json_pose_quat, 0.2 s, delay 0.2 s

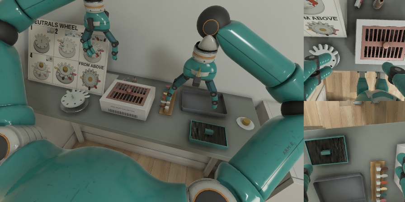R 410 -157 978, 0 0 -100, 0 100 0, 126, tips 0 -75 146, 12 74 147, -12 74 147. L 494 203 1032, 0 0 -100, 1 -100 0, 79, tips 0 53 146, 12 -44 147, -12 -44 147. Base. Camera -19 -130 1326, 73 17 -67, 28 -96 6
{"right": {"position": [0.410, -0.157, 0.978], "rotation": [0.001, 0.000, 1.000, 0.000], "gripper": 0.126, "thumb": [0.000, -0.075, 0.146], "index": [0.012, 0.074, 0.147], "middle": [-0.012, 0.074, 0.147]}, "left": {"position": [0.494, 0.203, 1.032], "rotation": [0.001, -1.000, -0.004, 0.000], "gripper": 0.079, "thumb": [0.000, 0.053, 0.146], "index": [0.012, -0.044, 0.147], "middle": [-0.012, -0.044, 0.147]}, "base": [0.000, 0.000, 0.000]}

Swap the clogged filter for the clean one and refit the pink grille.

{"left": {"position": [0.495, 0.162, 1.019], "rotation": [0.002, -1.000, -0.009, 0.000], "gripper": 0.054, "thumb": [0.000, 0.038, 0.146], "index": [0.012, -0.032, 0.147], "middle": [-0.012, -0.032, 0.147]}}
